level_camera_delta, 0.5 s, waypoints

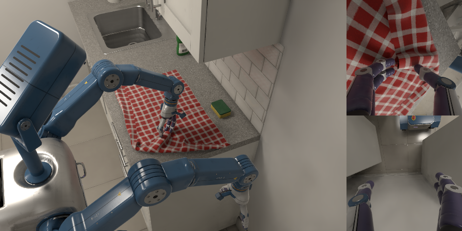R 202 1080 581, 0 100 0, -38 0 93, 126, tips 0 -75 146, 12 74 147, -12 74 147. L -57 1148 1003, -19 94 -29, -51 -35 -79, 40, tips 0 29 145, 12 -28 147, -12 -28 147. Camera 2095, -1 72 69, 100 2 0

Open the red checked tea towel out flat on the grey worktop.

R500500500500500500500 L490506485500500499499t500500500i500500499m500500500
